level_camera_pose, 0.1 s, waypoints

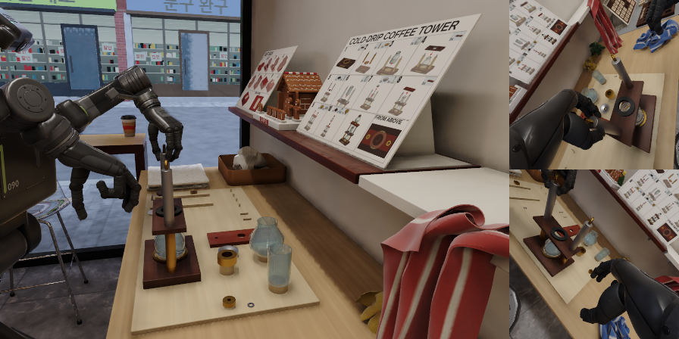R -275 248 593, 0 100 1, 83 0 56, 63, tips 15 8 125, 24 85 126, 6 86 126, -10 40 66, -22 39 59. L -242 226 912, 0 100 1, -89 0 46, 18, tips 17 -27 124, 24 -60 125, 6 -60 126, -9 -40 61, -21 -40 55. Base. Camera 1281, 1 27 96, 100 -2 0
R431562398500600501583500556063t500500500i500500500m500500500r500500500l500500500 L439557478500600501411500546018t500500500i500500500m500500500r500500500l500500500 B500500500

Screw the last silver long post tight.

R431562398500600501582499557063t500499500l500500499 L439557478500600500424500565003t499489497i499507498m500507498r500500498l500501499 B500501500
